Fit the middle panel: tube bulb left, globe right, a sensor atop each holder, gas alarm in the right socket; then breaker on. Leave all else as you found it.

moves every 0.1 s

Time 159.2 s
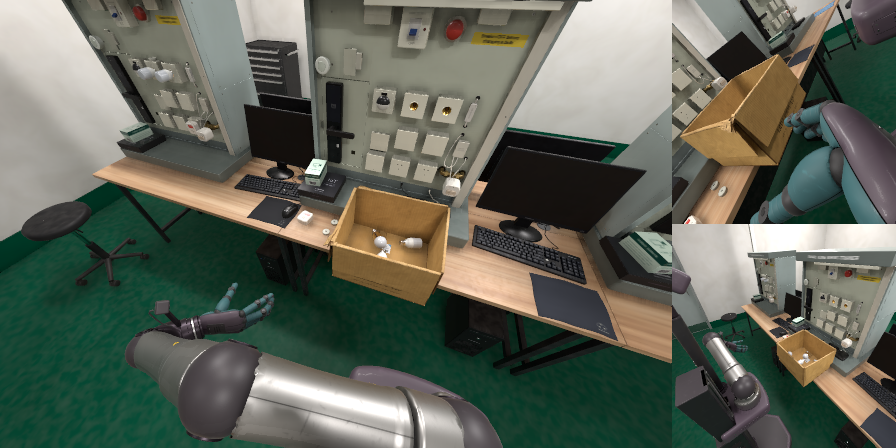C547 R440651322532532589594497467096t515488623i521606624m504606625r487607622l472604602e465588260 E518547

R501499500
E490499
E465495
E433491
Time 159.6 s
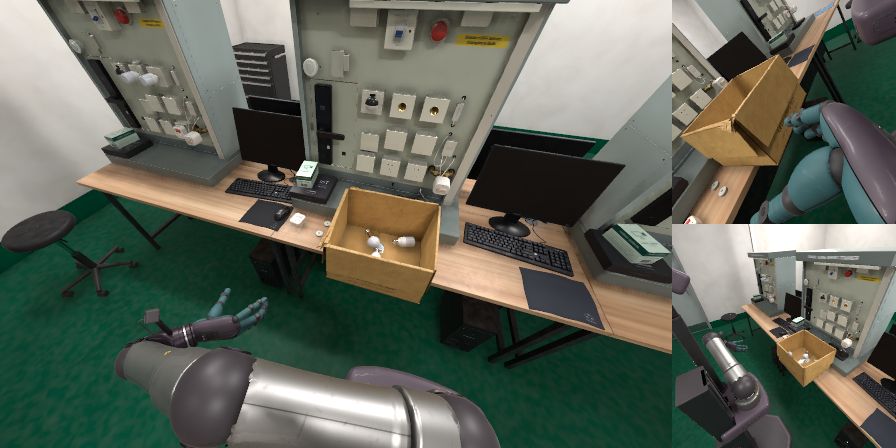C547 R433651317525532591597497474096t515488623i521606624m504606625r487607622l472604602e462588257 E514546

E408487
E401487
E416489
E446493
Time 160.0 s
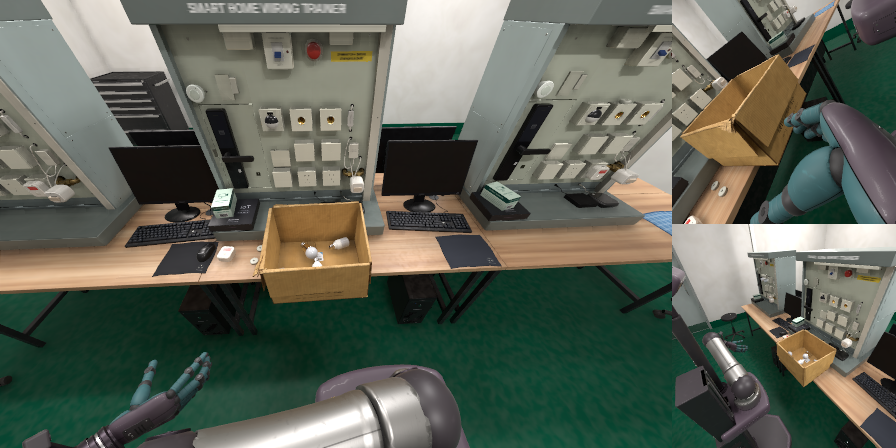C544 R406652289492532595600497509096t515488623i521606624m504606625r487607622l472604602e455589243 E494544

hold
hold
hold
hold
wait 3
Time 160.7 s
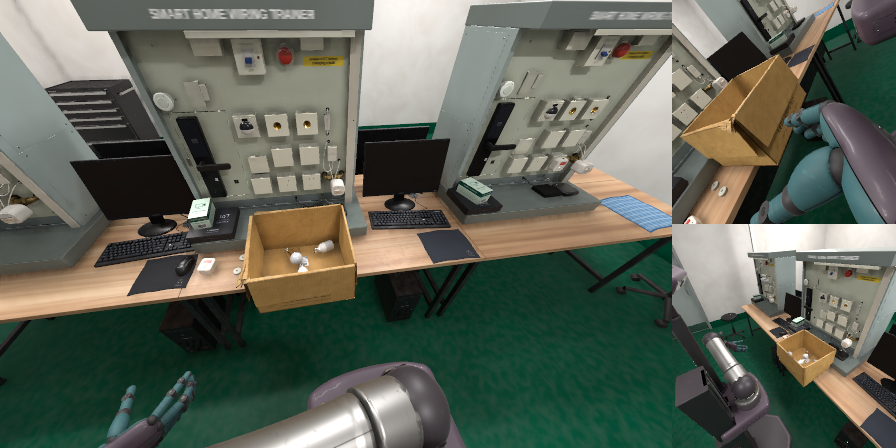C543 R401652280483532593598497519096t515488623i521606624m504606625r487607622l472604602e454589238 E488543

R501495500e499497500
R501488500e499490500
R502479500e499481500
R502472501e500475500
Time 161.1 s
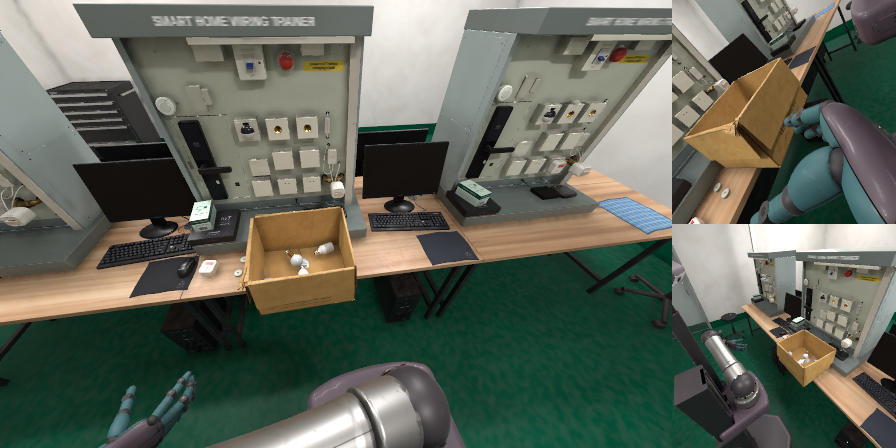C543 R401652280483532593598497519096t515488623i521606624m504606625r487607622l472604602e454591238 E488543

R501466501e501471500
R501467501e500472500
R501470500e500474500
R501473500e499476500
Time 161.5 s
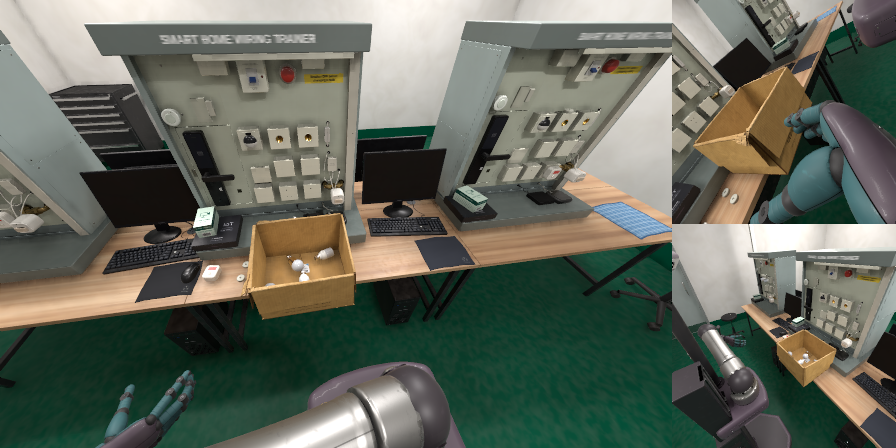C543 R401651280483532593598497519096t515488623i521606624m504606625r487607622l472604602e454589238 E488543

R501474500e499477500
R501474500e499477500
R501477501e498479500
R501483501e497483500
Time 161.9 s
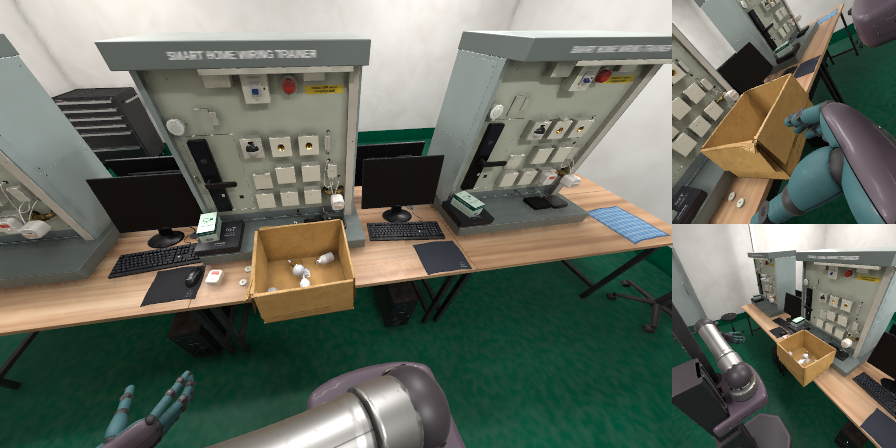C543 R401651280483532593598497519096t515488623i521606624m504606625r487607622l472604602e454590238 E488543

R501491501
hold
hold
hold
hold
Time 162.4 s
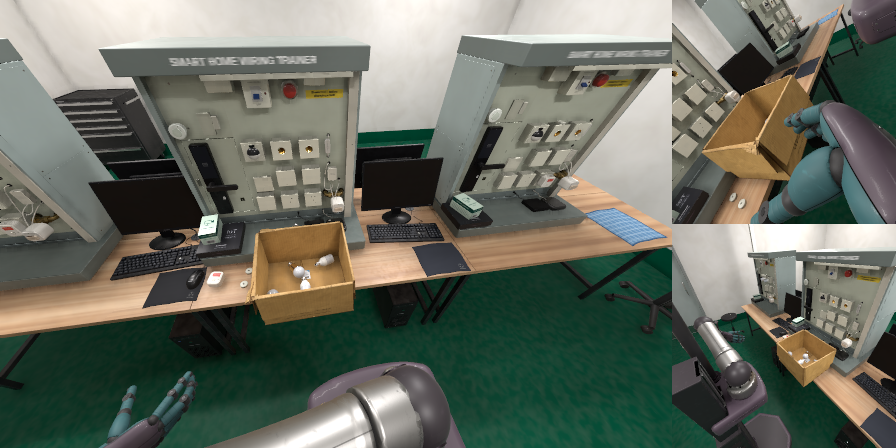C543 R401653280483532593598497519096t515488623i521606624m504606625r487607622l472604602e454590238 E488543

R502499500
hold
R502499502499500501500
R502500506498502502500
R504501513497504505500
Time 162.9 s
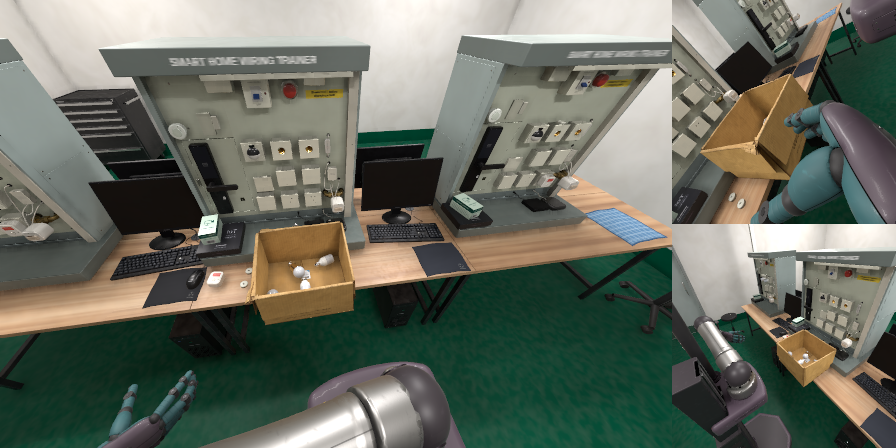C543 R402653281484533593598499517096t515488623i521606624m504606625r487607622l472604602e454589239 E488543

R506503520495506507500
R508504527493508510500
R512505532492511513500
R514506537491514516500
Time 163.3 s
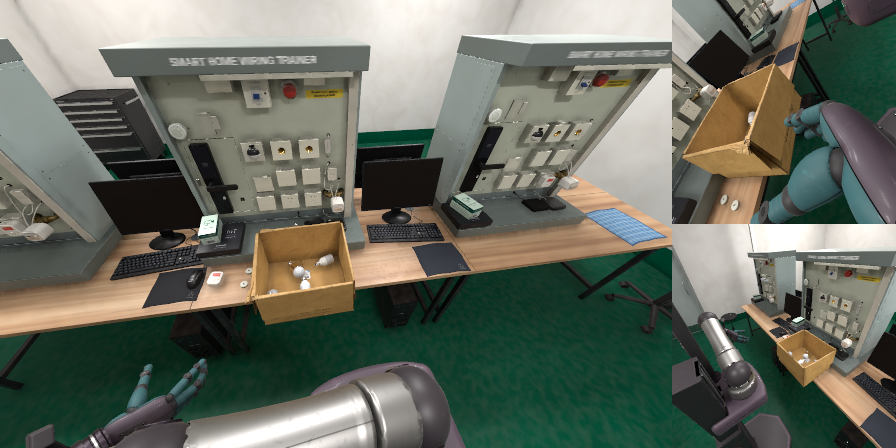C543 R404654289488537592599510508096t515488623i521606624m504606625r487607622l472604602e454585245 E488543

R518507540490517519500
R521508542488520522500
R525508543488524525500
R528507542488529528500
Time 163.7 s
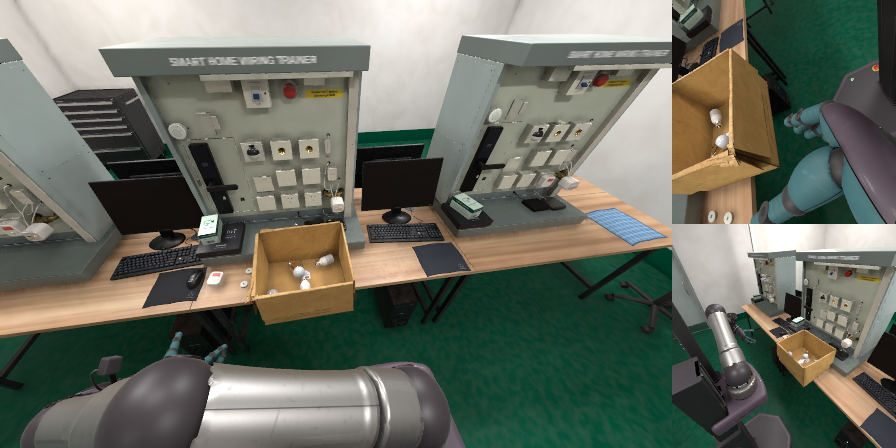C543 R411658303499547588592535483096t515488623i521606624m504606625r487607622l472604602e457575258 E488543

R531506541489534531500
R532505538490539533500
R533503536491543535500
R533499533492548536500
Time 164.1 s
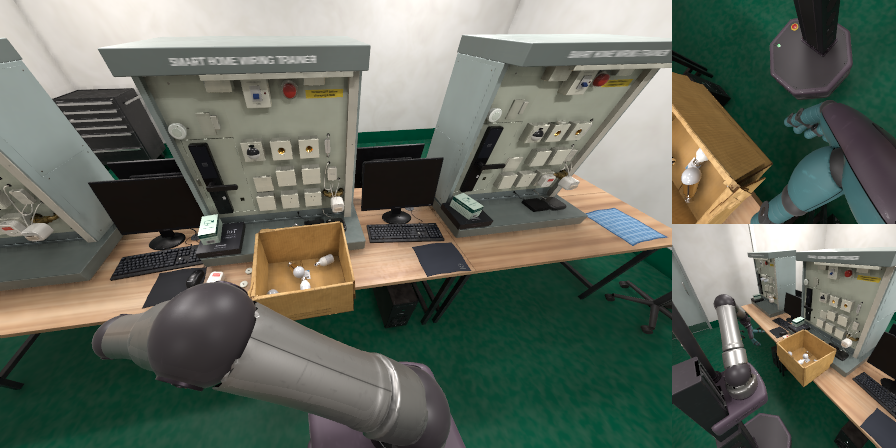C543 R425661318518562576546564438096t515488623i521606624m504606625r487607622l472604602e466563273 E488543

R532495532494553537500e547465537
R530490532495558538500e552466534
R528485533495563538500e557467527
R527480535496567538500e559468519
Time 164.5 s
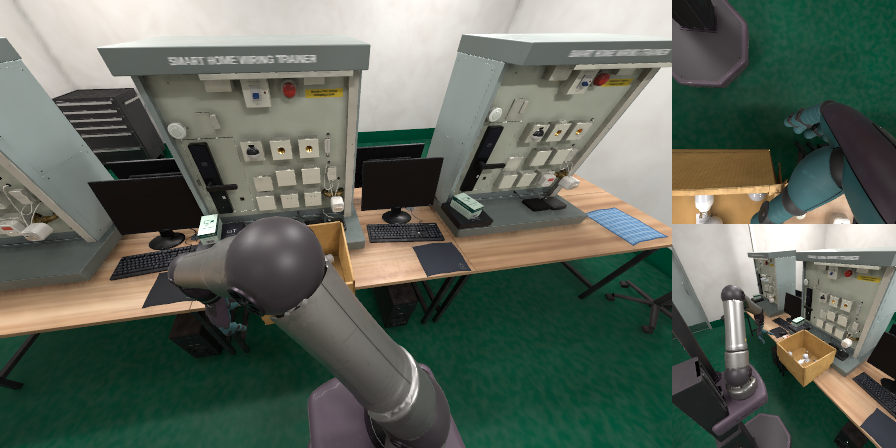C543 R435658329533578553463562431096t515488623i521606624m504606625r487607622l472604602e484550284 E488543

R526475539496569538500e560471511
R525470543496571539500e559474504
R524465550496572540500e556479497
R525460558497572540500e550483492
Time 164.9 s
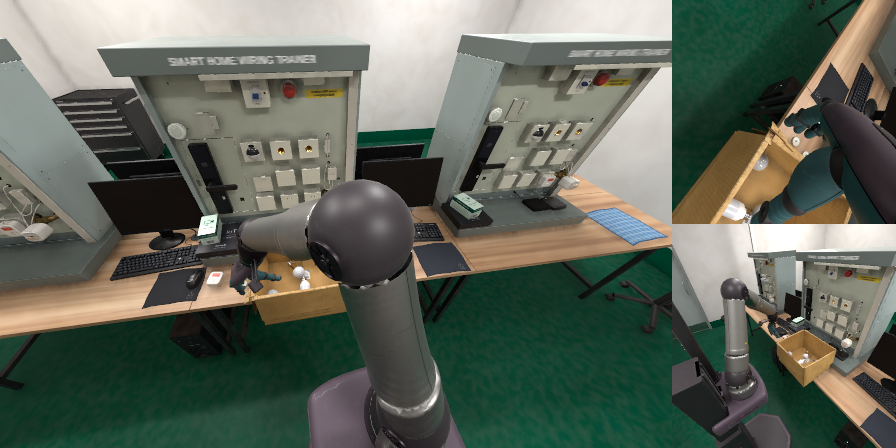C543 R442650341526593524406531483096t515488623i521606624m504606625r487607622l472604602e505540286 E488543

R529456567498571540500e544487490
R536454572499568539500
R546455573500566537500
R557457569501563534500
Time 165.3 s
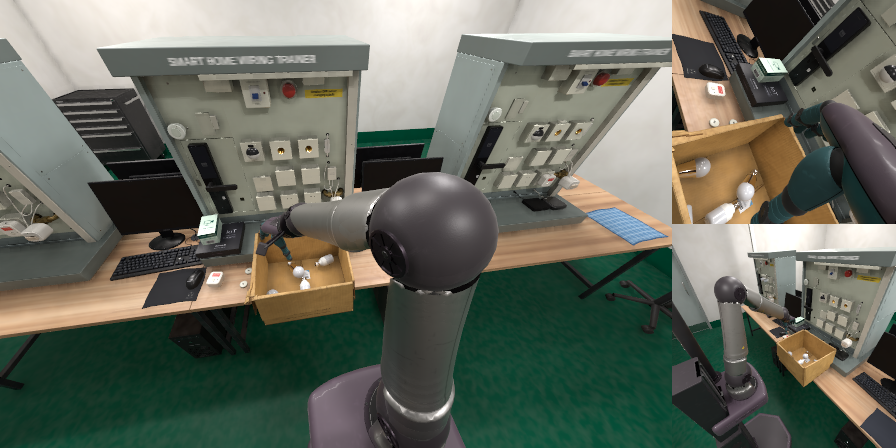C543 R455632369489598514431482571096t515488623i521606624m504606625r487607622l472604602e519536283 E488543

R568461563502560531500
R578467554502558528500
R585473544501556526500e516497488
R589479532500554523500e513498487
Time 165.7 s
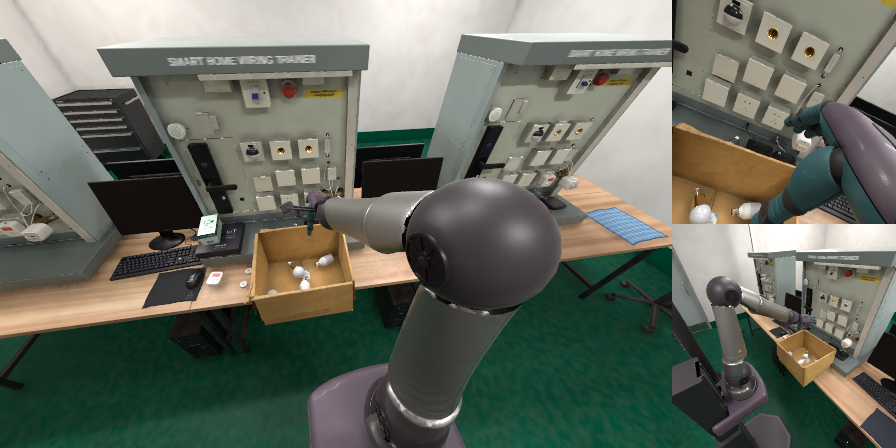C543 R482620388471590531504468595096t515488623i521606624m504606625r487607622l472604602e526535278 E488543

R591485520500552521500e511498487
R589491508499549519500e508498487
R584495498499545517500e507498488
R577499491498542515500
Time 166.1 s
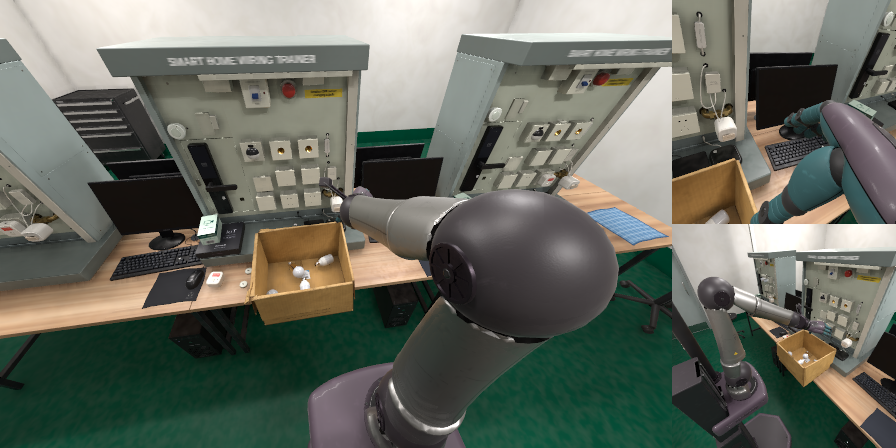C543 R510617392473584546558476578096t515488623i521606624m504606625r487607622l472604602e529534273 E488543

R569502485498538514500
R559504482498534512500
R550505479497530510500
R541506479497526509500
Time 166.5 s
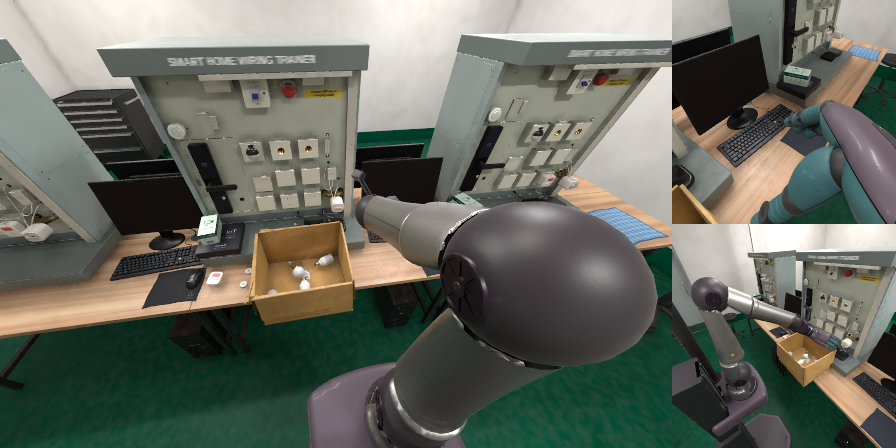C543 R535618385483582555591492540096t515488623i521606624m504606625r487607622l472604602e530534269 E488543

R533506481497521507500
R526505484498517506500
R518503487499512504500
R512502491499508503500
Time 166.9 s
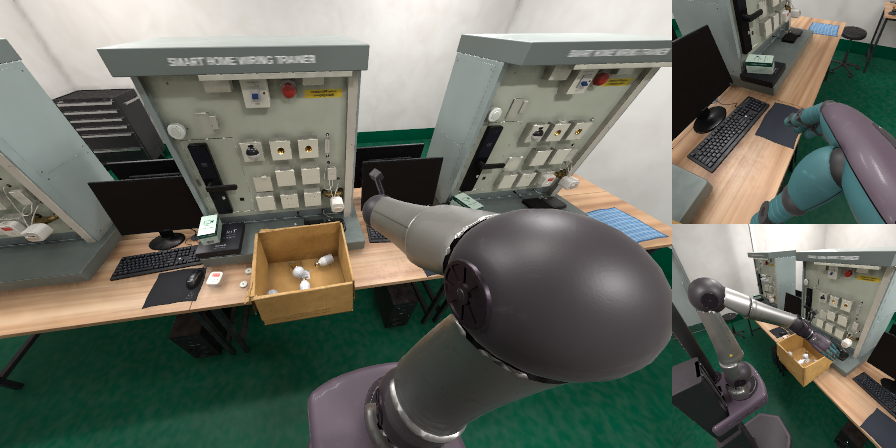C543 R544620379488582557598499521096t515488623i521606624m504606625r487607622l472604602e530534267 E488543

R506501495
hold
hold
hold
B502503500
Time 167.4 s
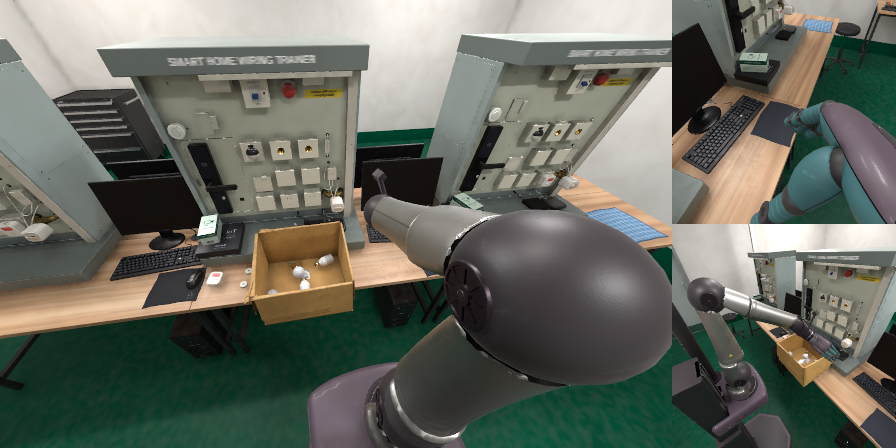C543 R545620379489582556598500519096t515488623i521606624m504606625r487607622l472604602e530534267 E488543

B506510499
B512519498
B517528497
B522536497
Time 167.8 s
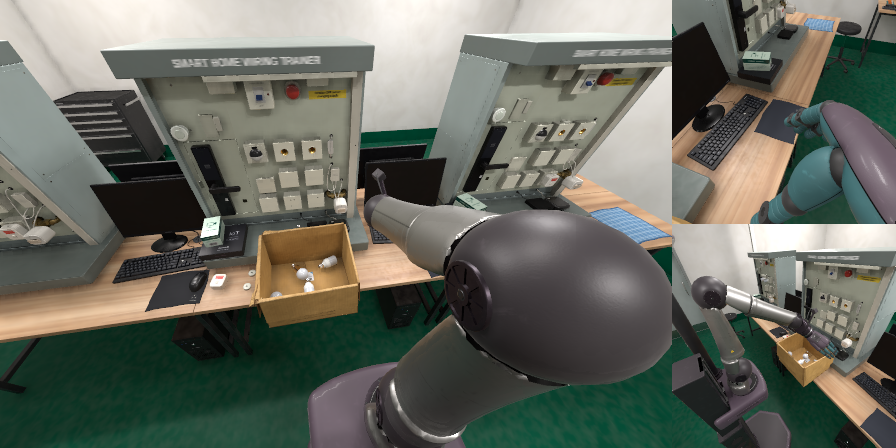C543 R545620379489582556598500519096t515488623i521606624m504606625r487607622l472604602e529534267 E488543

B527543496
B531548496
B533552495
B535556495
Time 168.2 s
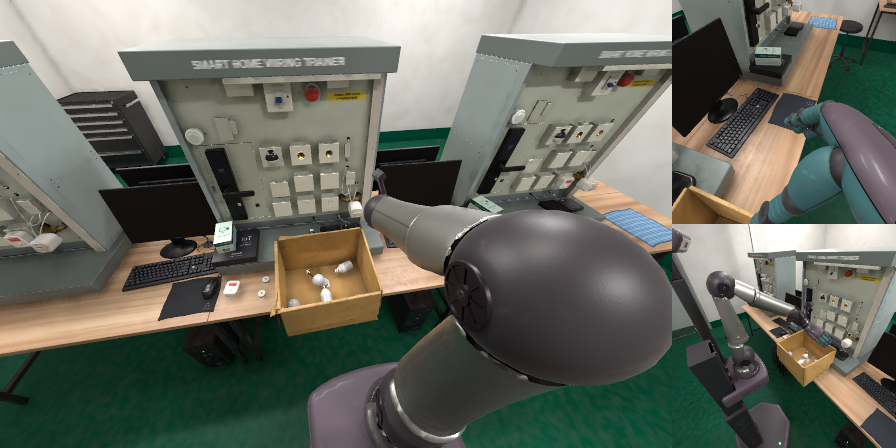C543 R545620379489582556598500519096t515488623i521606624m504606625r487607622l472604602e530534267 E488543

B536558494
B537558495
B536557495
B534554495
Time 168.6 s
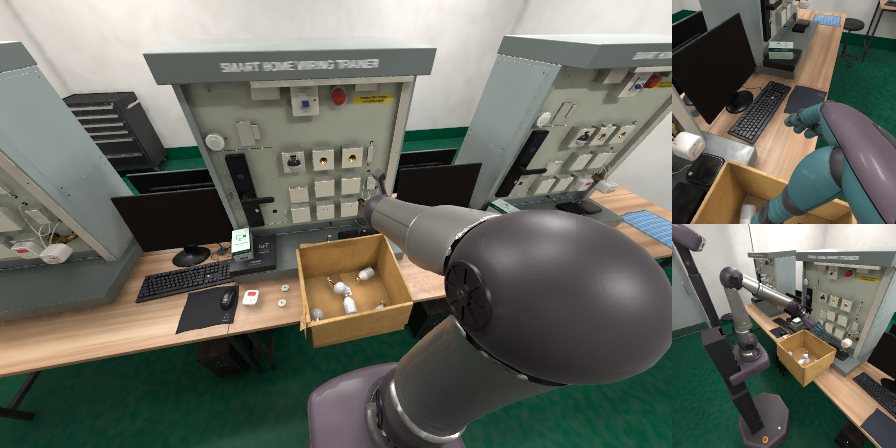C543 R545620379489582556598500519096t515488623i521606624m504606625r487607622l472604602e530534267 E488543

B531550495
B528545496
B524538496
B519531497
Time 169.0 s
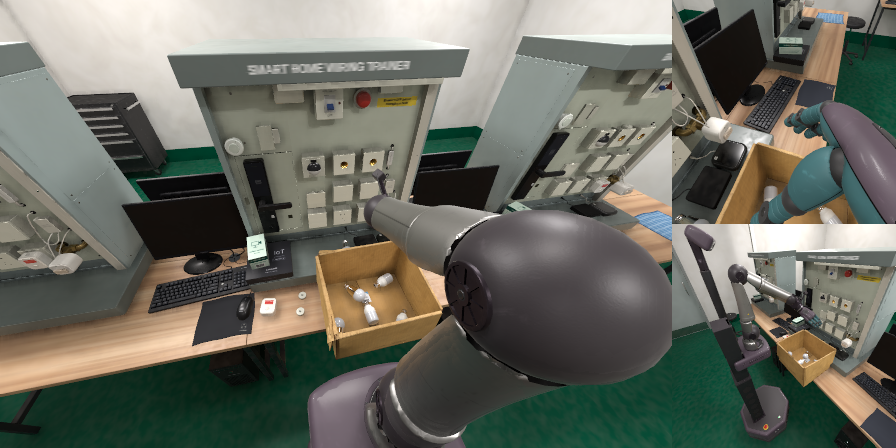C543 R546620379489582556598500519096t515488623i521606624m504606625r487607622l472604602e531534267 E488543

B514523498
B509514499
hold
hold
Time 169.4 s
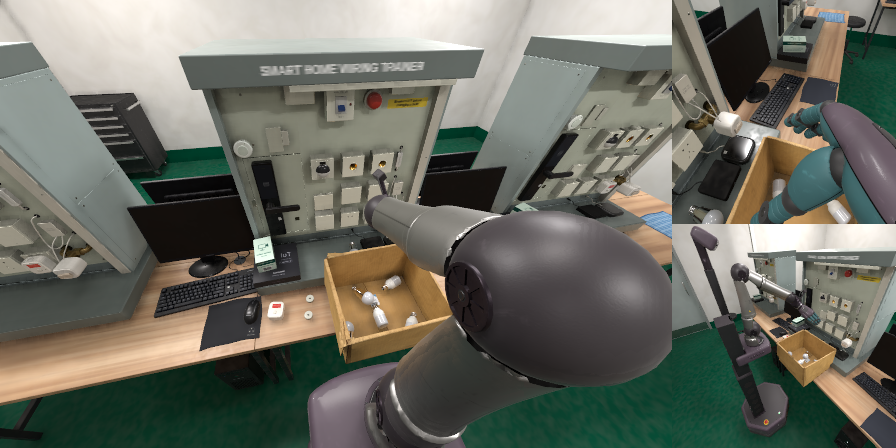C543 R546620379489582556598500519096t515488623i521606624m504606625r487607622l472604602e531534267 E488543

hold
hold
hold
hold
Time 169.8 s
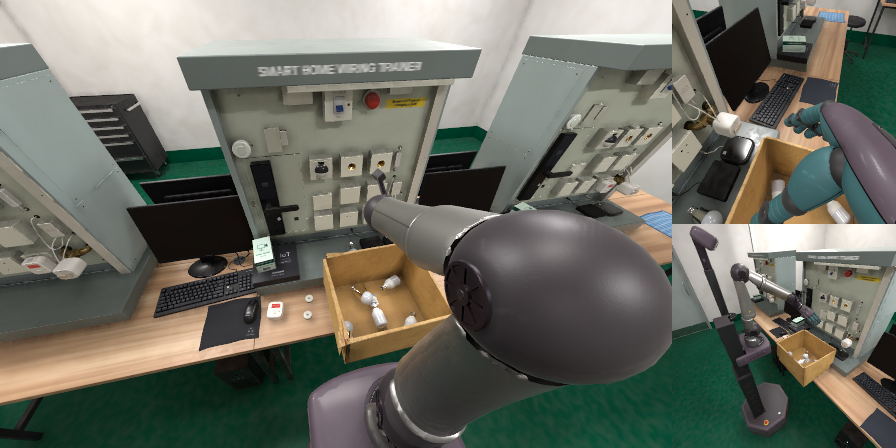C543 R545620379489582556598500519096t515488623i521606624m504606625r487607622l472604602e530534267 E488543

hold
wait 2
Ri501500500r500489501l500498501
Ri502500500m501500500r500458494l502476507
Rm502500500r502436467l506446496
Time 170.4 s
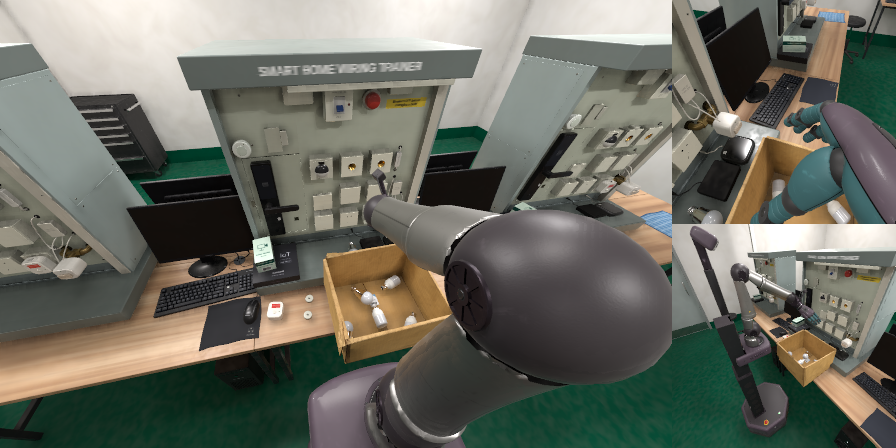C543 R545620379489582556598500519096t515488623i522605624m504606625r487591622l472598605e530534267 E488543

Ri502500500r503448447l507438468
Rr502476453l504461454
Rl502488463
Rl500501483
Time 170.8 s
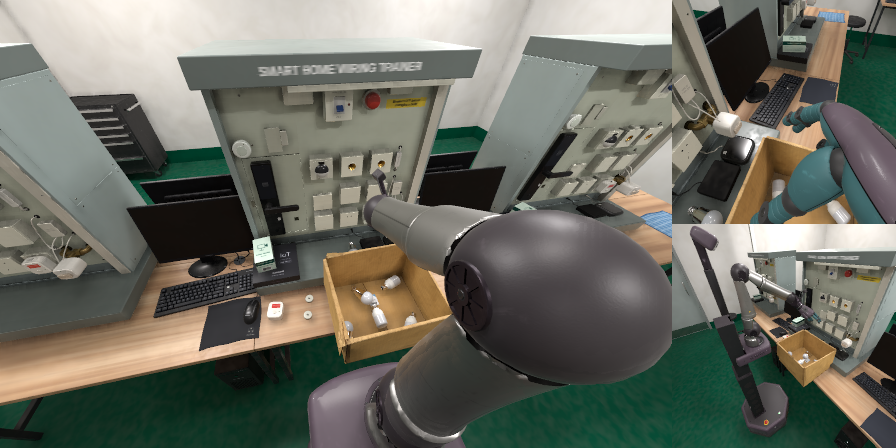C543 R545620379489582556598500519096t515488623i524605624m506606625r490540569l478538566e530534267 E488543

Rt500501500i500499500m500499500r500500497
R501507497498500500500
R500519493496499500500i500498501l501500499
R500535487492499500500t500503501i500497501m500496500
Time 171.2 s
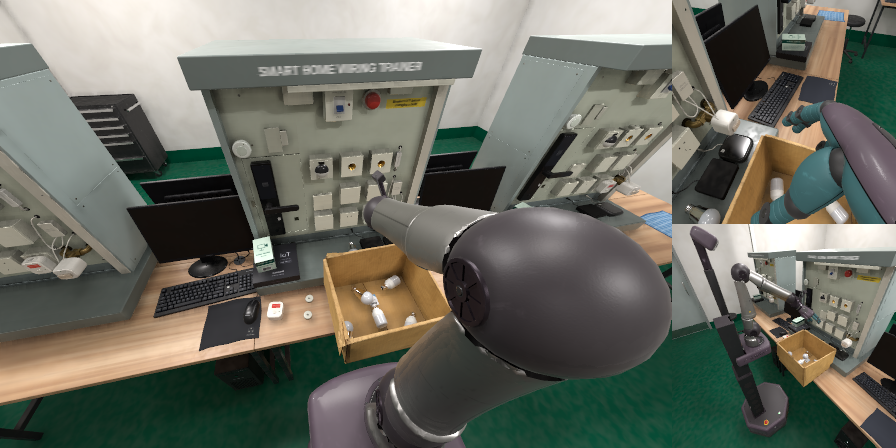C543 R545623378489583555598501519096t515489623i524604625m506605625r490540566l478539560e530534268 E488543

R500549482489498499500t500504501m500499500
R500558480487498499500t500505501i500495500m500495500
R500562478487497499500t500507501i500499500m500498500
R499563478487497500500t500518503i500493502m500492501r500501498l500500498
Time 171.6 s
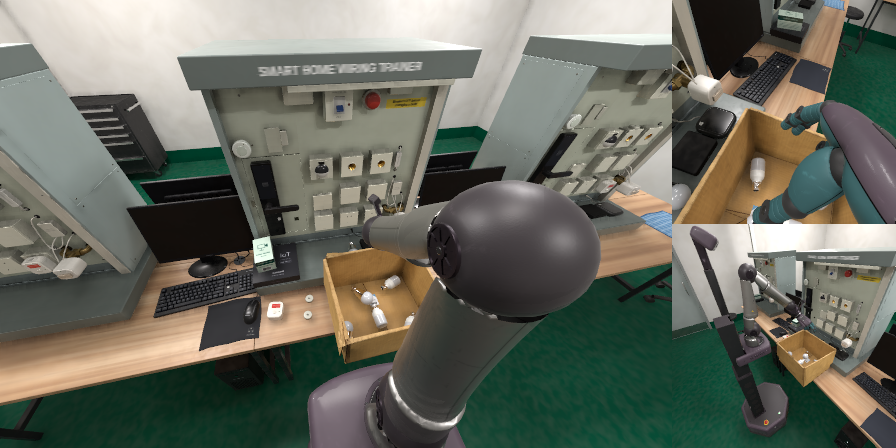C543 R545640372488589544598502521092t515494624i524599626m506602625r490540566l479539560e530535278 E488543

R499563478486497499500t500503500i500498500m500499500r500501500l500500499
R499563478486498499500t500510501i500493501m500494500r500500499l500500499
R500562479487498499500t500496498i500500498r500500501l500500501
R501562479489498500500t500499499i500499499
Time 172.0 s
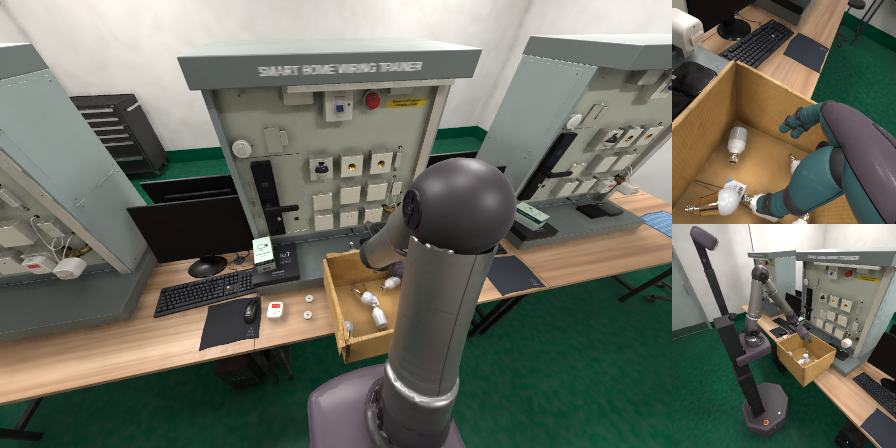C543 R544665363488596526597506524075t515505626i524594626m506595625r490540565l479539559e529539296 E488543

R501561480491498500500i500499499m501497500r500500501
R501561481493499500500t500506501i500497501m500495500r500500499l500500499
R501560482495499500500t500514500i500493501m500492499r500500497l501500497
R501559483496500500500t500499500i500499500m500499500r500500501l501500500
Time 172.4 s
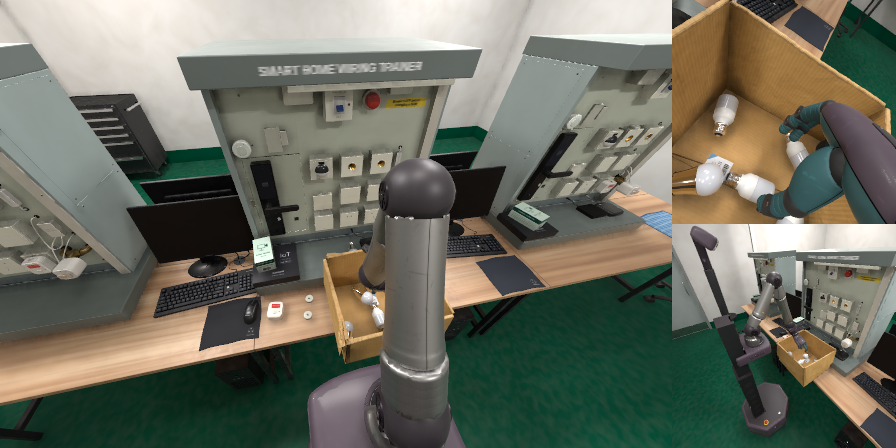C543 R544688356488598516596508525068t515507625i524591626m506590625r490540565l478539558e527550316 E488543

R501557485t500494499m500502500
R501553488498500500500r500500502l500500502
R501549491m500502500
R501545495
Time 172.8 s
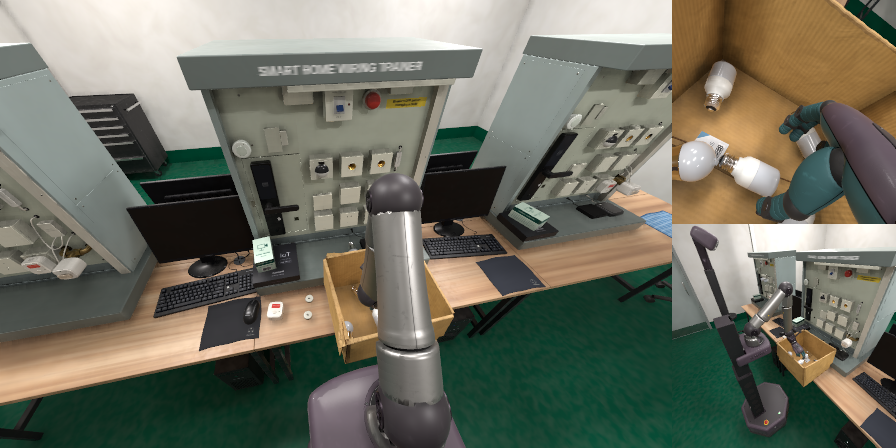C543 R544707351488598513596509525075t515502624i524592626m506592625r490540566l479539560e526567333 E488543

R501541497
R501531498e507533521
R501517499
hold
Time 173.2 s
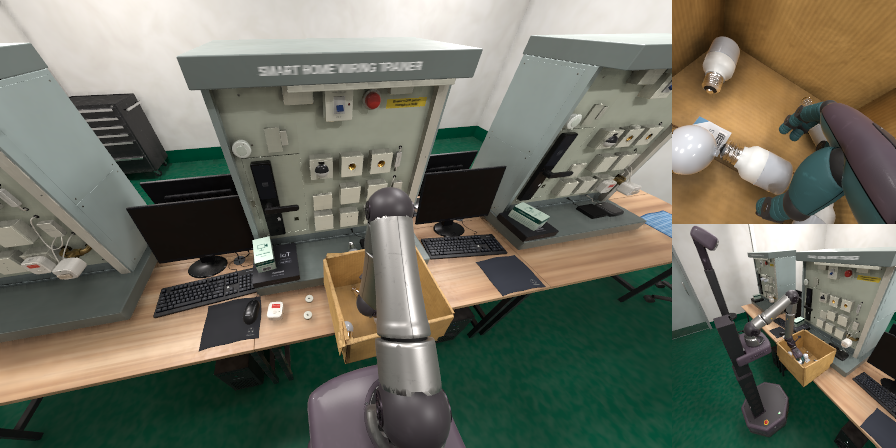C543 R545719350488598513596509525075t515502624i524592626m506592625r490540566l479539560e528579341 E488543

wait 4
R501499499
hold
hold
R501500499
R501507499
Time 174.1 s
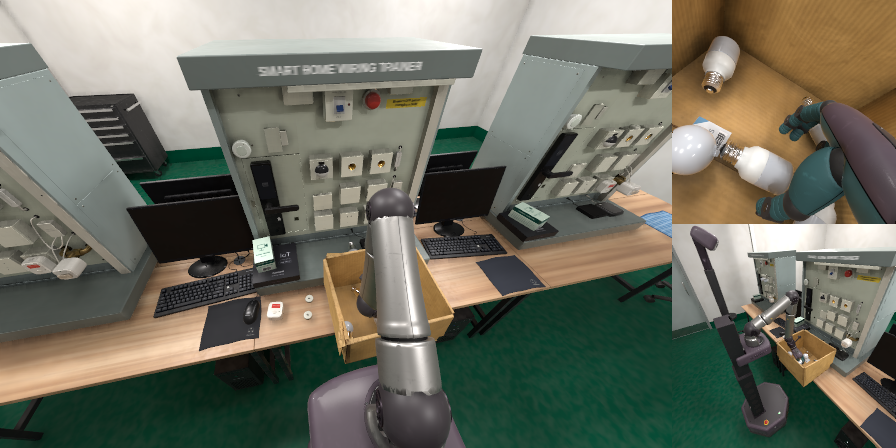C543 R545720351488598513596509525075t515502624i524592626m506592625r490540566l479539560e528580341 E488543

R501516499500499500500
R501522499
R501523499500499499500
R501519499
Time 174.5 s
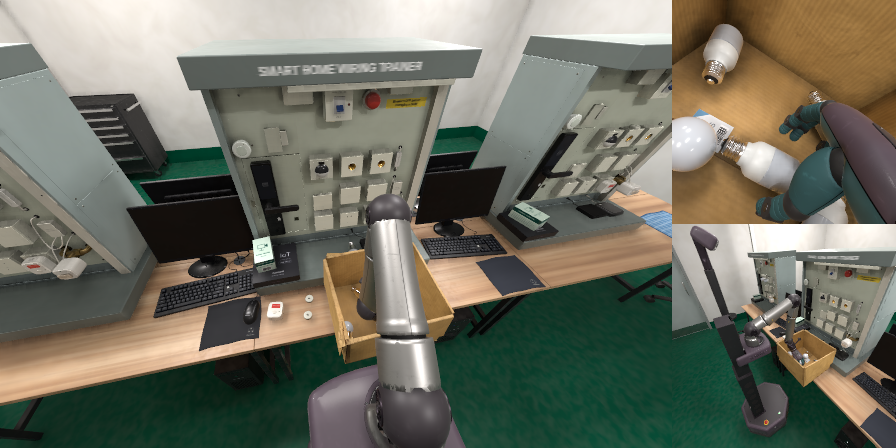C543 R545726351488598513596509526075t515502624i524592625m506592625r490540566l479539560e529587345 E488543

R500515499t500505500i500496500m500495500
R500510499
R501507499t500510500i500490500m500490500
R501504499t500512500i500488500m500488500
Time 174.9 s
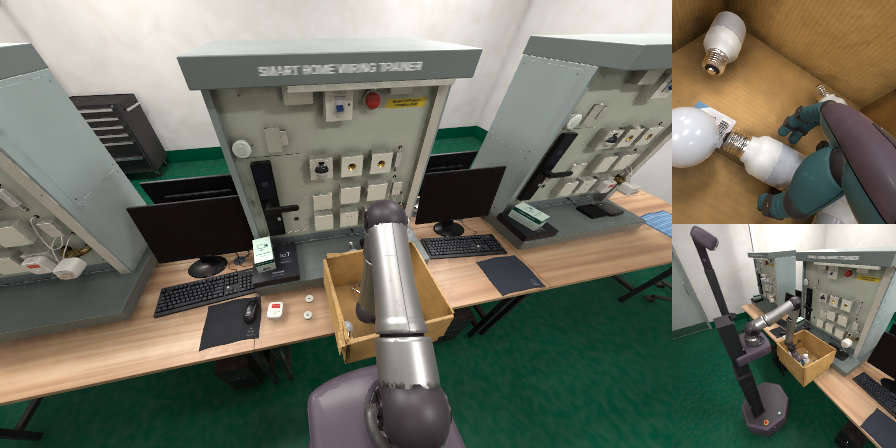C543 R545731351488599513596508526065t515507624i524587626m506587625r490540566l479539560e529592347 E488543

R501503499t500511500i500489500m500488500
Rt500510500i500488500m500488500
Rt500509500i500495500m500495500
Rt500497500i500494500m500501500
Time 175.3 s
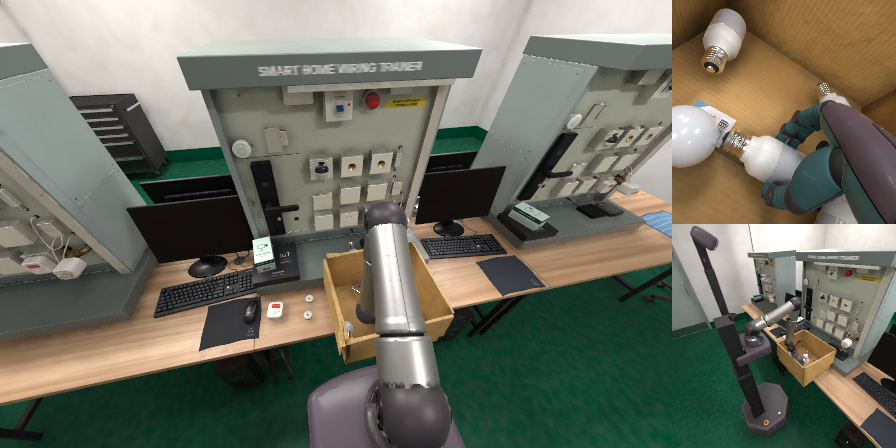C543 R545732351488599513596508526042t515517625i524574626m506574626r490540566l479539560e529593347 E488543

Rt500506499i500497499m500497499r500500499l500500499
Rt501514497i499493498m500492497r500500497l500500497
R500499499t502523495i499491498m500489497l501500497
R500495499r500500497
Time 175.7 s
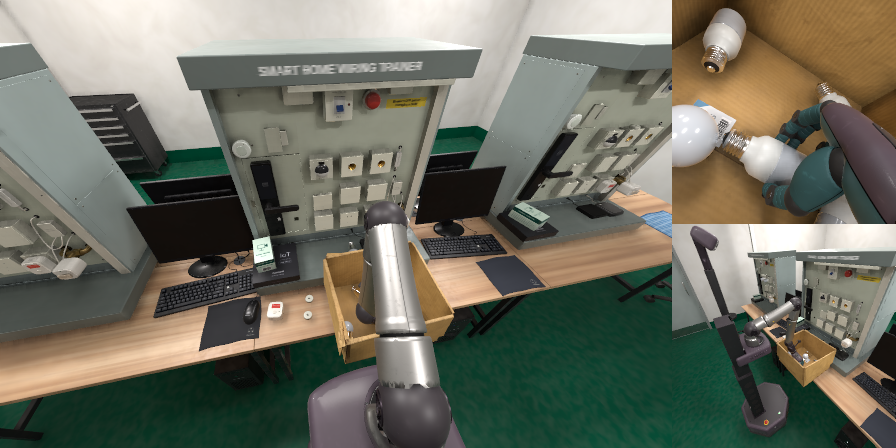C543 R545732350488599513596508526041t515518624i524573625m506574625r490540564l479539557e529593347 E488543

R500488499t502522495i499489498m500488497r500500497l501501497
R500475500i499488498
R500462501r500500497
R499449505501500498500r500500497l500500498
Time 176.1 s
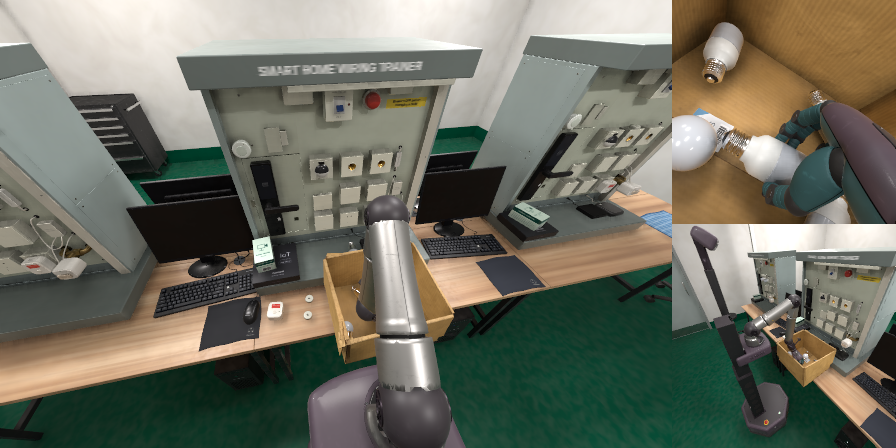C543 R545724351488599513596508526040t516518624i524573625m507574625r490540561l479540554e528585344 E488543

R497441510501500496500
R494436514501501494500r500501497l500501498e483441458
R493434517501501493500e487444454
R493434520502501493500
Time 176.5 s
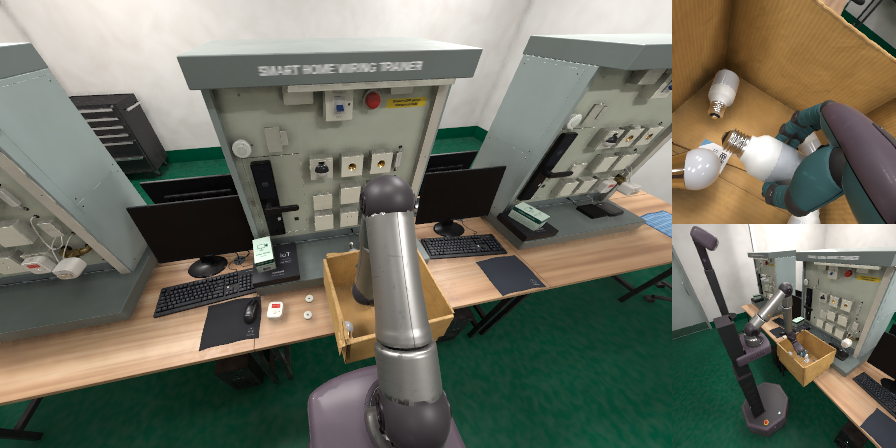C543 R544702356495599514597501525040t516518624i524573625m507573625r490541557l479541552e523564330 E488543

R492434521502501492500r500501499l500501499
R490436524502501491500
R489437526502501489500
R487440530502501488500r499501499
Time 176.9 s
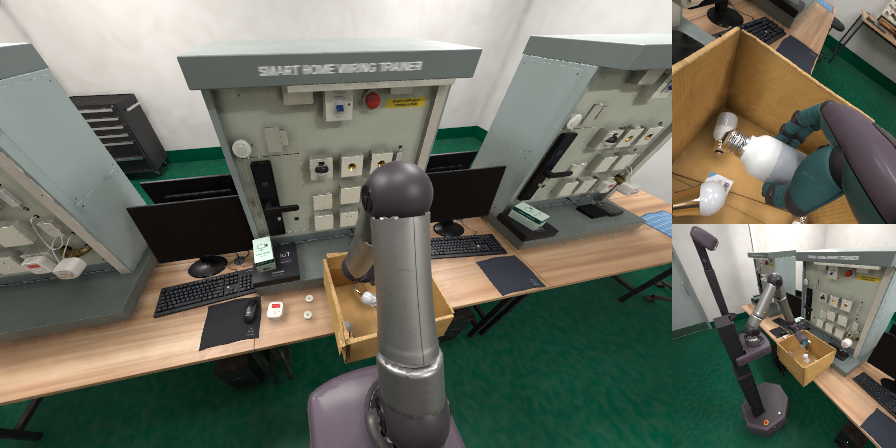C543 R541679364506598517596490524040t516518624i524573625m507573625r490542557l478542551e521550314 E488543

R486441532503501487500
R484443535503501486500
R483444536504502485500
R482445538504502485500
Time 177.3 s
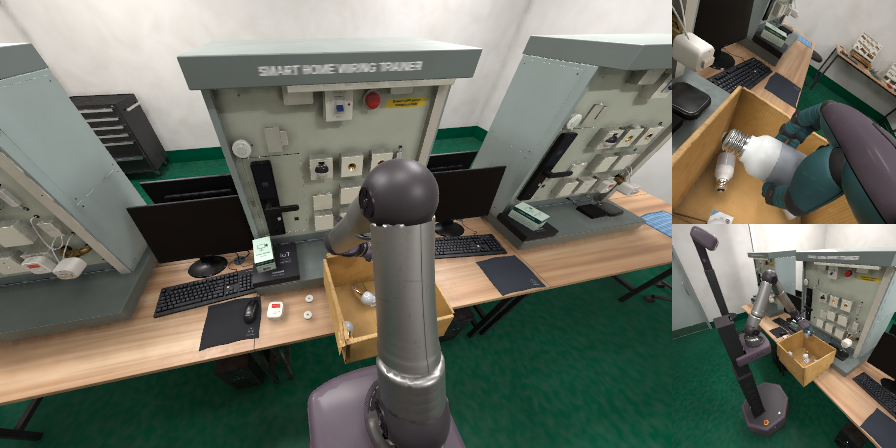C543 R537660375520596519594475523040t516518624i524573625m507573625r490542556l478542551e519546308 E488543

R482445538504502485500
R482445539504501484500
R483445539504501484500
R483445539505501484500
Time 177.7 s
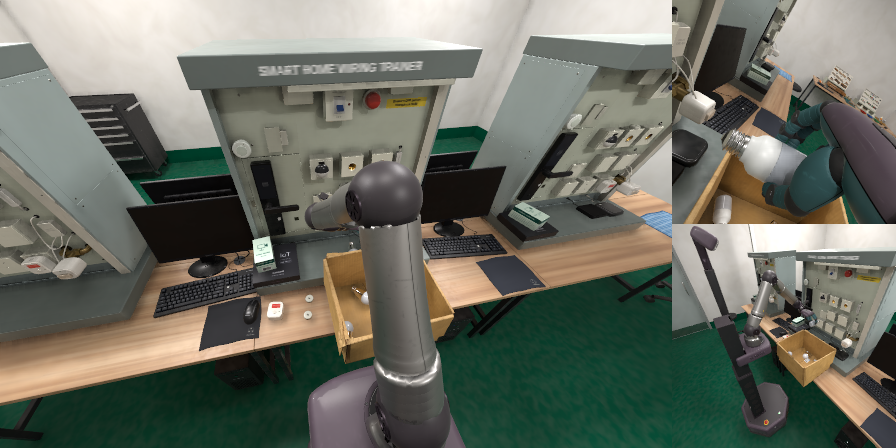C543 R530638391540589523587455519040t516518624i524573625m507573625r490542556l478542551e515548310 E488543

R484446539505501484500
R485449538504501485500
R487455537504501487500
R489463536503501491500
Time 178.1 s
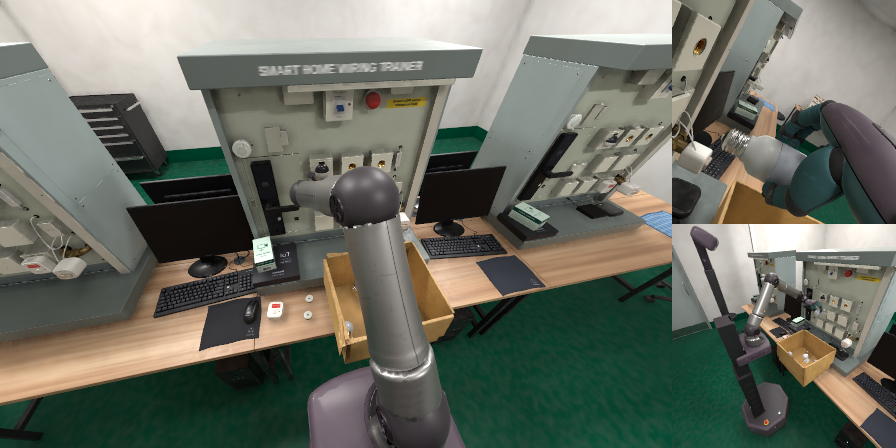C543 R525619405555579525578440516040t516518624i524573625m507573625r490542556l478542551e509553314 E488543

R492471534502500494500
R493478533
R495483530
R497489520
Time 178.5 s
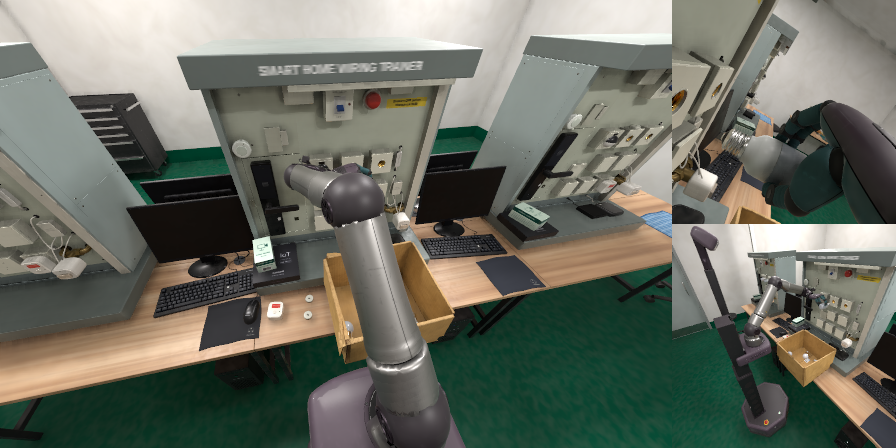C543 R522611415559576526575436515040t516518624i524573625m507573625r490542556l478542551e506559321 E488543

R500495509501500500500
hold
hold
hold
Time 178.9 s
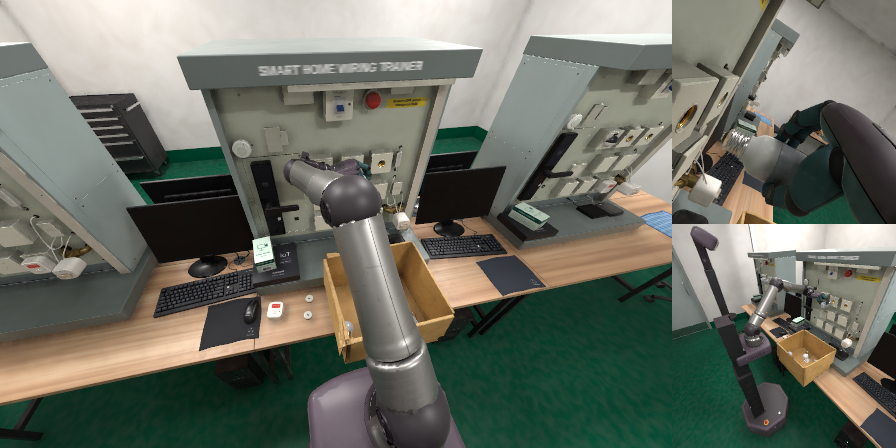C543 R521609419560576526575436514040t516518624i524573625m507573625r490542556l478542551e506560322 E488543

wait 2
R501499501501499500500
R500499503
R500500505501499500500
R500500506501499500500
